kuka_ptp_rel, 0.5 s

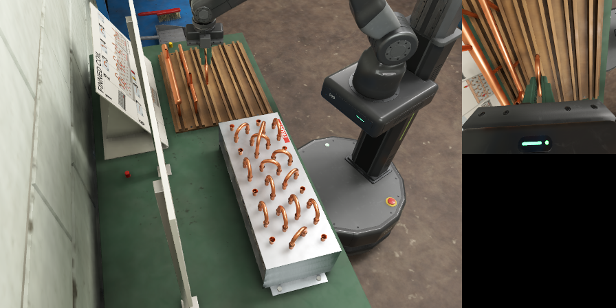R joints 32 45 76 0 59 -92, 496 -351 120, 0 0 -100, -86 51 0, 8. Torso joints 456. Base. Camera 1034 532 926, -37 -50 -78, -81 58 1

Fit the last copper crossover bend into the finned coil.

PTP_REL {A1 -7.63, A2 -5.43, A3 3.76, A4 -0.11, A5 1.92, A6 27.20}
GRIP(0.1)
